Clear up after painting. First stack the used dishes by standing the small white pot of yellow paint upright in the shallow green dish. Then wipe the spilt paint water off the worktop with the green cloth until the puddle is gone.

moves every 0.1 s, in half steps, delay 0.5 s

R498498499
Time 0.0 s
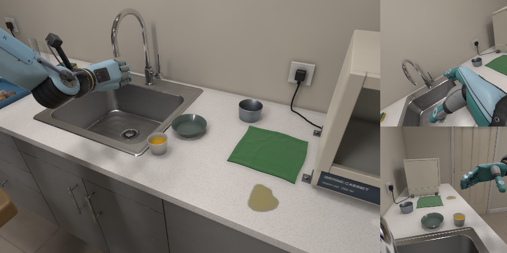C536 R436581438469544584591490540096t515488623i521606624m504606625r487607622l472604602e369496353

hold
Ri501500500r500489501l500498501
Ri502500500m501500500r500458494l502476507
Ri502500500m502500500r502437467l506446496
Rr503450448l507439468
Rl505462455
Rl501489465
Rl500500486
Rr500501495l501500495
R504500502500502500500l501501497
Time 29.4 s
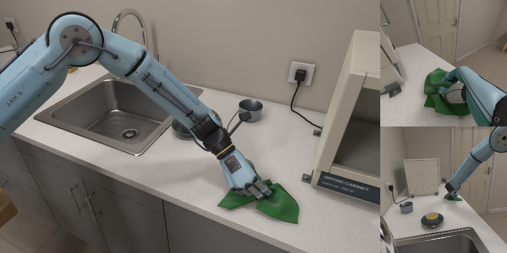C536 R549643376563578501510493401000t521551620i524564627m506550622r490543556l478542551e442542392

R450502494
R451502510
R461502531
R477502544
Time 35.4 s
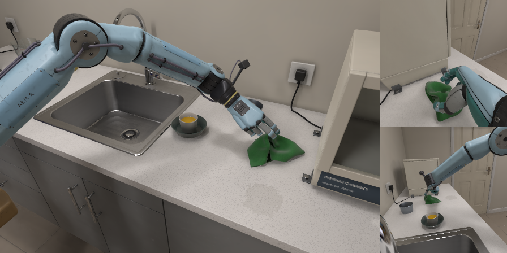C536 R558623422564575517533493406057t515511625i524583626m506583625r490540566l478539559e439544400

Rt500489499i500510500m500511500
Rt500490499i500508500m500511500
Rt500493498i500508499m500508500
hold
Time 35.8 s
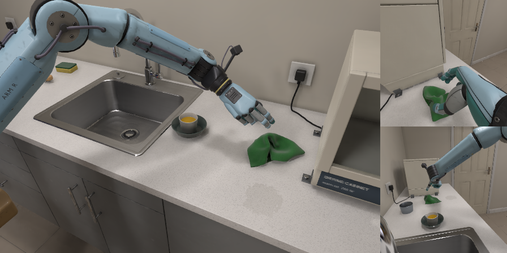C536 R551612420564575517533493406067t514506625i524588626m506587625r490540566l478539559e432534397

hold
Rt500499500
hold
hold
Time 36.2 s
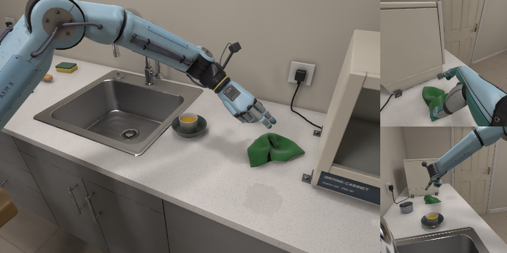C536 R551611420564575517533493406094t515492624i524601626m506602625r490540566l478539559e431533396

hold
hold
hold
hold
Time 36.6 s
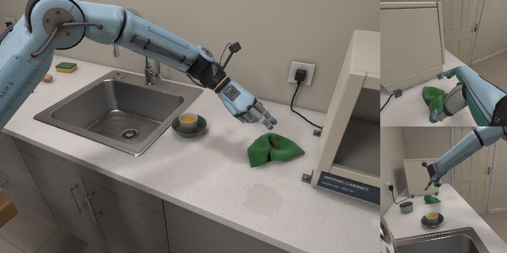C536 R551611420564575517533493406096t515488623i524604625m507606625r490540566l478539559e431533396

hold
hold
hold
hold
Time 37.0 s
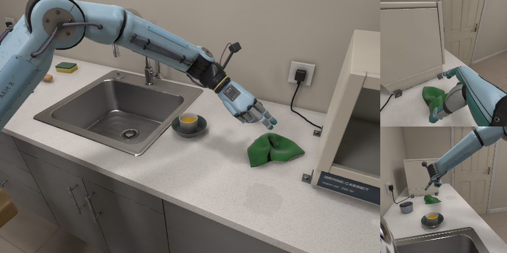C536 R551611420564575517533493406096t515488623i524604625m507606625r490540566l478539559e431533396

hold
hold
hold
hold
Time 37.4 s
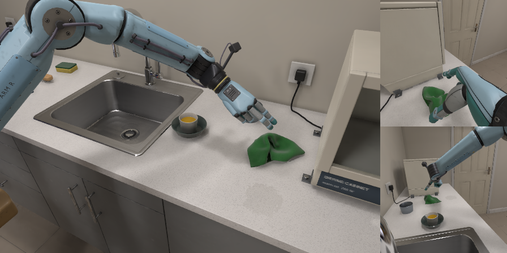C536 R551611420564575517533493406096t515488623i524604625m507606625r490540566l478539559e431533396

hold
hold
hold
hold
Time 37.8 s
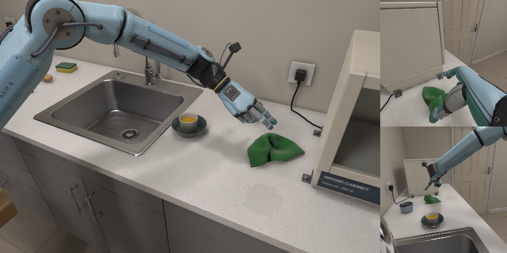C536 R551611420564575517533493406096t515488623i524604625m507606625r490540566l478539559e431533396

hold
hold
hold
hold
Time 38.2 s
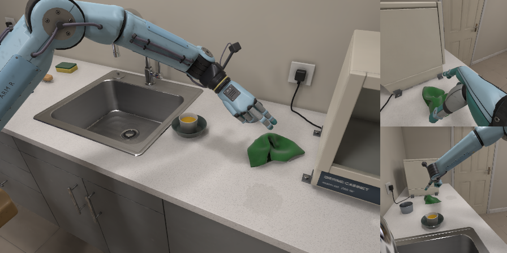C536 R551611420564575517533493406096t515488623i524604625m507606625r490540566l478539559e431533396

done
